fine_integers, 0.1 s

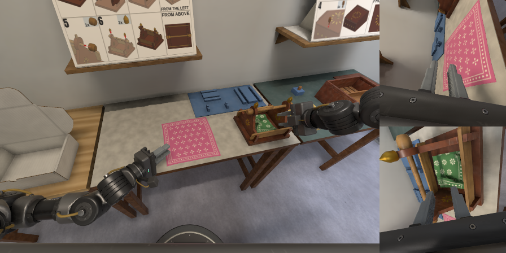R 547 -373 144, 65 15 -74, -72 -17 -67, 30. L 434 90 94, 75 -62 -22, -24 5 -97, 20. Base. Head 0 50. Camera 126 0 598, 64 0 -77, 0 -100 0
54656,-37347,14389,-19595,15502,-5991,2970,43394,9019,9391,-10218,18818,-15913,1971,0,0,0,13,8725

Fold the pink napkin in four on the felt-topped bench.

52909,-34311,15070,-20298,16060,-5339,3470,44592,9268,8976,-12146,19525,-15394,1972,2,0,-1,12,8725
